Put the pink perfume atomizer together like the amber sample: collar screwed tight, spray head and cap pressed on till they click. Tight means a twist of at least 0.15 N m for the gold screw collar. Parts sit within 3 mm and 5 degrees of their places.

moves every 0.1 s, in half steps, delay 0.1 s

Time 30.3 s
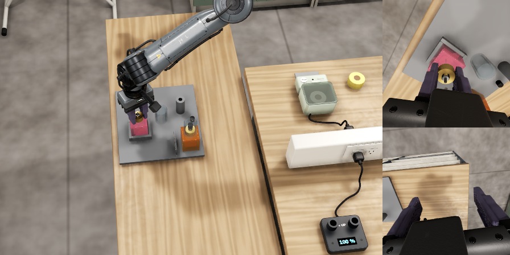C554 R430801611500600501480499598094e495753674 L464844509501600500590499543029e528738521

L498500501500616502500
L498500501500616500500
L498500501500616500500
L498500501500616502500
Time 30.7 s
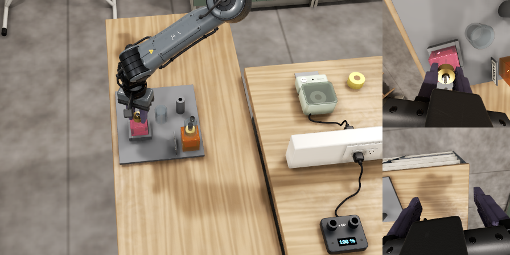C554 R430801611500600501480499598094e495753674 L463844509501600500590499456029e524732517

L498500501501616502500
L498500501500616500500
L498500501500616500500e488484491
L498500500502614500500
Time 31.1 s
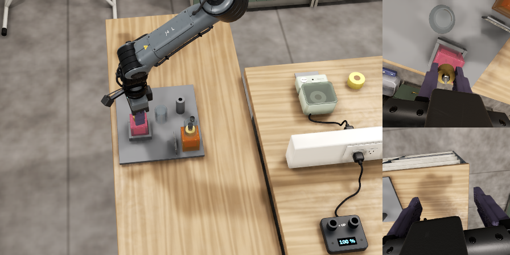C554 R430801611500600501480499598094e495753674 L462844509500600499522499402029e521728514

L498500500502600500500
L498500500500580500515
L498500500500544500510
L500500500500514500500
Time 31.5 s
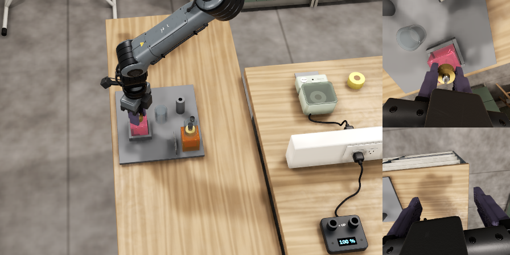C554 R430801612500600501480499598094e495753674 L462844510500600500449500414029e518724512

hold
hold
L500500500
L500500500
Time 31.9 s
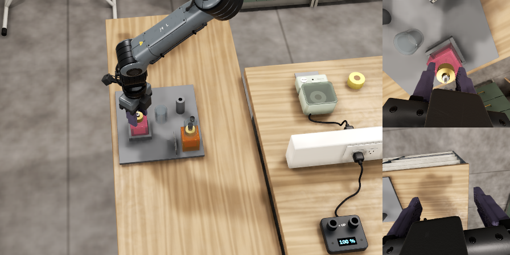C554 R430801612500600501480499598094e495753674 L462844510500600500443500418039e518724512

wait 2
L500500500500450500500
L500500500500400500500
L502502500500384500500
L502500500500384500500
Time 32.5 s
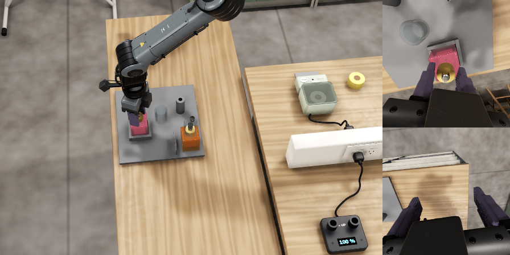C554 R429801612500600501480499598094e495753674 L462844510500600500467500406039e519726513

L502500500500384500500
L500500500500384500500
L498500500500384500500
L500500500500384500500
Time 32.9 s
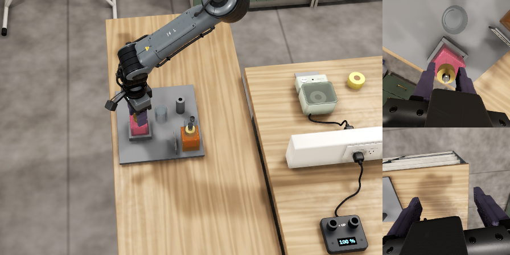C554 R430801612500600501480499598094e495753674 L462844509500600500562500422039e523730515

L500500500498384500500e519526521
L500500500498384500500
L501502502500384500500
L500500500500384500500
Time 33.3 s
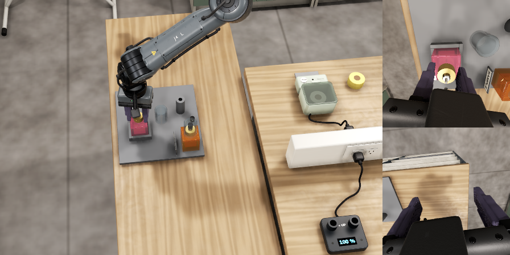C554 R430801612500600501480499598094e495753674 L463844508501600500600499500039e527735519

L500500500500384500500
L500500500500384500500
L500500500500384500500
L498500500500384500500
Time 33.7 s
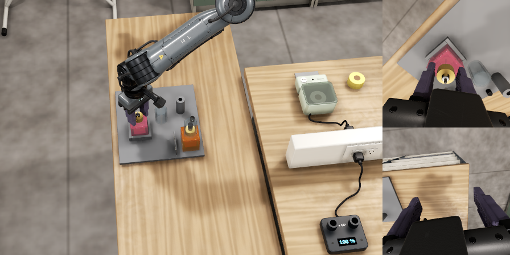C554 R430801612500600501480499598094e495753674 L464844509500600500563499578039e530741524

L500502500500384500500
L500502500500384500500
L500500500500384500500e511532548
L500500500498384500500
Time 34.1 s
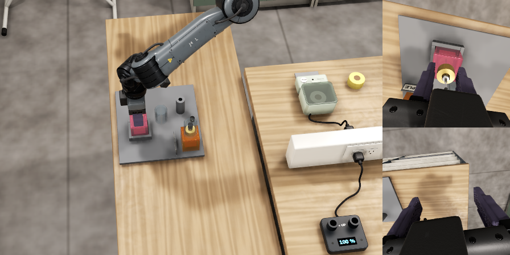C554 R430801612500600501480499598094e495753674 L464844510500600501478499598039e532746532

L500500502498384500500
L500500500500388500500
L500500500500402500500
L502500500498422500484
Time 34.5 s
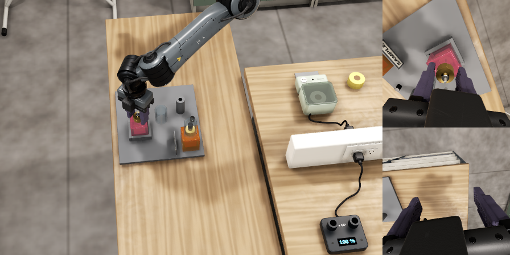C554 R430801612500600501480499598094e495753674 L464844511500600501410499544039e533753544

L500500500498456500500
L498500500500486500500
hold
hold
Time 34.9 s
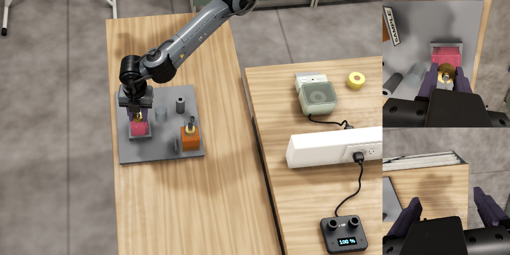C554 R430801612500600501480499598094e495753674 L463844511500600501400500507029e533755549

hold
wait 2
L498498500500548502500
L498498500500596502500
L499500498500610500500
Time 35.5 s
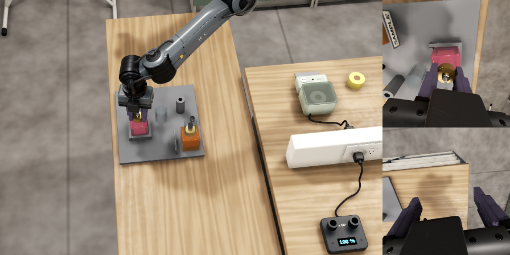C554 R430801612500600501480499598094e495753674 L464844511500600500403500522029e534754547

L498500500500610500500
L498498500500612500500
L498498500500612500500
L496498499500610500500
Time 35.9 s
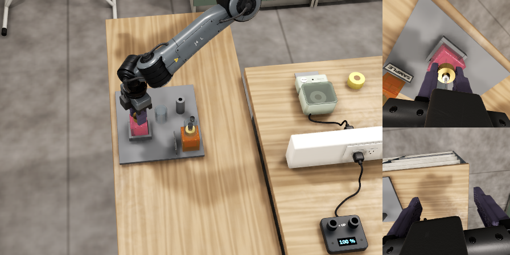C554 R430801612500600501480499598094e495753674 L464844510500600500452500588029e533749536

L498500500502610500500
L498500501500610500500
L498500501500612500500
L498500501500610500500
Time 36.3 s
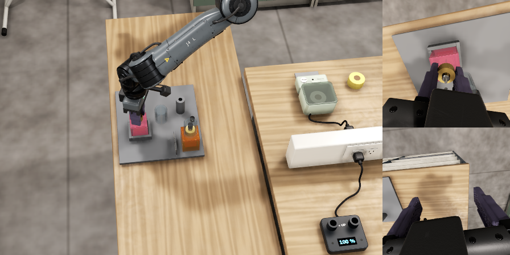C554 R430801611500600501480499598094e495753674 L464844509500600501535499594029e530743527

L500500502500610502500
L500500502500610502500
L500500502500610500500
L500500502500610500500
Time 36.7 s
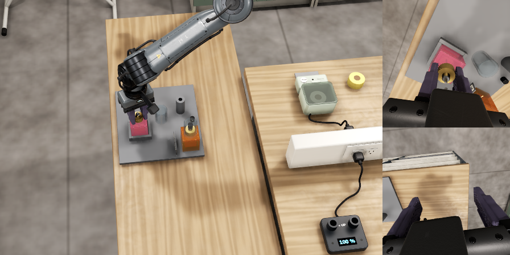C554 R430801611500600501480499598094e495753674 L463844508500600500594500535029e528738521

L500500500500610500500
L500500500500610500500
L500502500500612500500
L500500500500612500500
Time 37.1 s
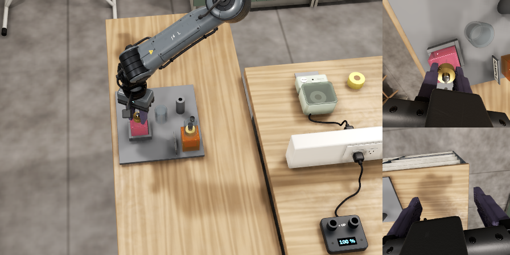C554 R429801612500600501480499598094e495753674 L462844509501600500588499453029e524732517

L501500502500610500500
L502500500500610500500
L502500500500610500500
L500502500500610500500
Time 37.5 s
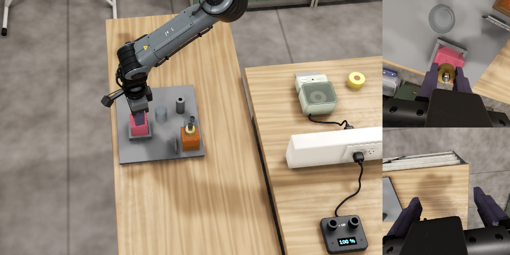C554 R430801612500600501480499598094e495753674 L462844509500600500522500402029e521728514

L500502500500608500500
L500500500500598500500
L502500500500582500500
L502500500500568500500
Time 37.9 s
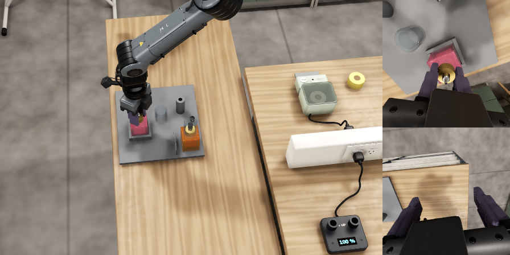C554 R430801612500600501480499598094e495753674 L462845510500600500444500417029e517724512

L500500500500554500500
L500500500500530500500
hold
hold
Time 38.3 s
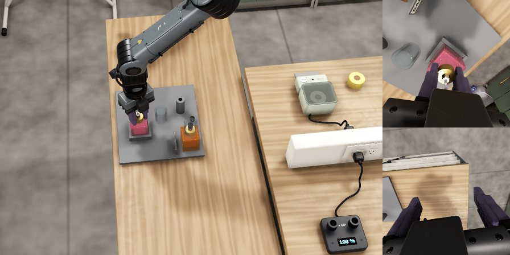C554 R430801612500600501480499598094e495753674 L463845510500600500417500444029e516722512

L498500501500516500500
L498500501500530500500
L498500501500522500500
hold
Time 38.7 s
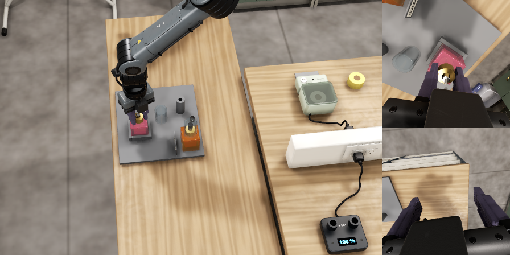C554 R430801612500600501480499598094e495753674 L463845511500600500411500454029e515721512

hold
L500500498500502500515
L500500498500502500510
hold
hold
